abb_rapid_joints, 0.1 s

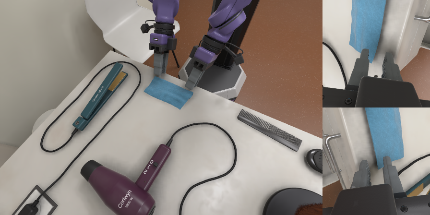R joints 94 33 60 110 -122 -63 26, 539 -67 791, 58 14 -80, 81 0 59, 24. L joints 129 -12 19 110 24 24 -113, 540 61 790, 58 -14 -80, -81 0 -59, 25. Torso joints 692. Camera 830 180 1241, -32 -32 -89, -52 84 -12
T_ROB_R: MoveAbsJ [94.3,32.6,60.3,110.2,-121.7,-63.0,25.6], vmax, fine, tool0;
T_ROB_R: g_MoveTo 24.2;
T_ROB_L: MoveAbsJ [128.8,-11.6,19.1,109.6,23.9,24.4,-112.5], vmax, fine, tool0;
T_ROB_L: g_MoveTo 25.3;
Set_torso [691.7];

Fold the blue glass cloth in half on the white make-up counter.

T_ROB_R: MoveAbsJ [95.1,31.8,60.4,108.0,-116.3,-61.1,21.4], vmax, fine, tool0;
T_ROB_L: MoveAbsJ [129.1,-13.7,17.6,107.2,29.1,18.3,-112.2], vmax, fine, tool0;
